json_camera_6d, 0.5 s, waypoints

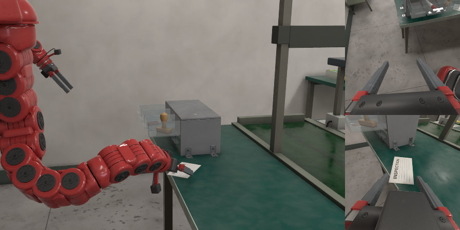R 17 184 1237, 37 30 88, 91 10 -41, 80. L -479 -122 1708, 63 73 25, 9 25 -96, 80. Camera 1265, 0 -97 -24
{"right": {"position": [0.017, 0.184, 1.237], "rotation": [0.215, -0.948, 0.234, 0.906, 0.105, -0.411], "gripper": 0.080}, "left": {"position": [-0.479, -0.122, 1.708], "rotation": [0.770, -0.632, -0.091, 0.090, 0.249, -0.964], "gripper": 0.080}}

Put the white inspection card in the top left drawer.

{"right": {"position": [0.014, 0.187, 1.234], "rotation": [0.112, -0.994, -0.003, 0.900, 0.102, -0.423], "gripper": 0.080}, "left": {"position": [-0.478, -0.122, 1.708], "rotation": [0.770, -0.632, -0.091, 0.090, 0.249, -0.964], "gripper": 0.080}}
